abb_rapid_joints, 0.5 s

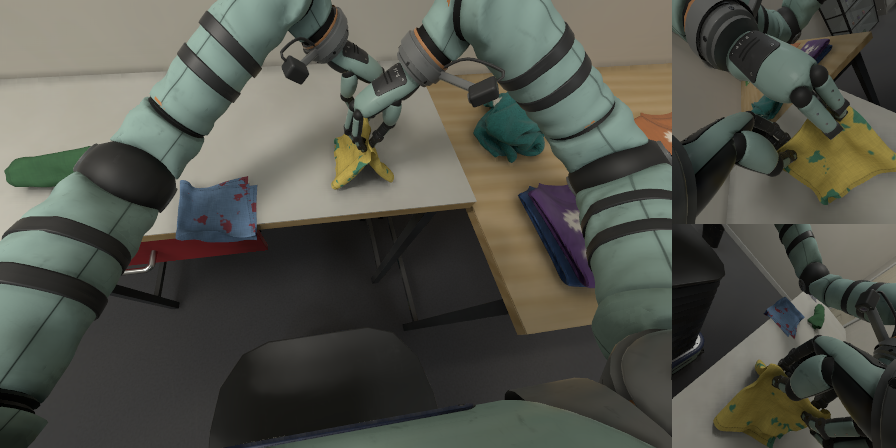R joints 70 53 -29 111 131 -106 10, 470 -114 948, 0 -4 -100, 0 100 -4, 0, tips 13 37 102, 18 48 105, 3 48 104. L joints 86 14 -33 73 107 -102 5, 540 -111 946, 0 -4 -100, 0 100 -4, 0, tips 16 -38 102, 20 -50 104, 5 -48 105. Torso joints 155. Base. Head -8 50. Camera 192 -12 1244, 43 -9 -90, -13 -99 3
T_ROB_R: MoveAbsJ [69.8,53.2,-29.3,110.6,131.1,-106.0,10.1], vmax, fine, tool0;
T_ROB_R: g_MoveTo 0.0;
T_ROB_R: Set_thumb [12.9,36.8,102.3];
T_ROB_R: Set_index [18.4,48.4,104.6];
T_ROB_R: Set_middle [3.2,48.2,104.2];
T_ROB_L: MoveAbsJ [86.2,14.1,-33.3,73.4,107.0,-101.9,5.1], vmax, fine, tool0;
T_ROB_L: g_MoveTo 0.0;
T_ROB_L: Set_thumb [15.7,-37.7,101.7];
T_ROB_L: Set_index [20.3,-50.1,104.4];
T_ROB_L: Set_middle [4.6,-48.4,104.6];
Set_torso [154.8];
Set_base [0.0,0.0,0.0];
Set_head [-8.0,50.0];

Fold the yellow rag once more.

T_ROB_R: MoveAbsJ [79.8,56.9,-34.8,112.9,137.7,-109.9,18.6], vmax, fine, tool0;
T_ROB_R: Set_thumb [17.0,63.1,86.0];
T_ROB_R: Set_index [16.2,27.7,94.4];
T_ROB_R: Set_middle [3.9,38.6,99.3];
T_ROB_L: MoveAbsJ [84.6,16.6,-30.6,81.8,108.5,-99.5,8.7], vmax, fine, tool0;
T_ROB_L: Set_thumb [17.7,-63.7,86.7];
T_ROB_L: Set_index [16.1,-29.6,94.4];
T_ROB_L: Set_middle [4.0,-38.2,99.4];
Set_base [0.2,0.0,0.0];
